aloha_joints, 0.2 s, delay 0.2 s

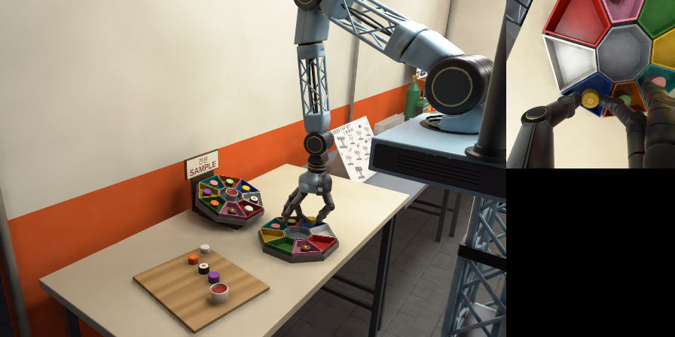R joints 5 59 -2 131 -17 -11 -27, 478 -52 55, 2 2 -100, 80 60 3, 26, tips 0 -27 175, 30 97 176, 0 23 177, -30 94 177. Torso joints 751. Camera -190 1100 717, 59 -73 -34, -77 -64 1
[0.092, 1.023, -0.043, 2.284, -0.288, -0.193, -0.477, 0.17, 0.000, -0.027, 0.175, 0.030, 0.097, 0.176, 0.000, 0.023, 0.177, -0.030, 0.094, 0.177, 0.751]

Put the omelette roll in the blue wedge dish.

[0.092, 1.023, -0.043, 2.284, -0.288, -0.193, -0.477, 0.18, 0.000, -0.028, 0.175, 0.030, 0.097, 0.176, 0.000, 0.024, 0.177, -0.030, 0.094, 0.177, 0.751]
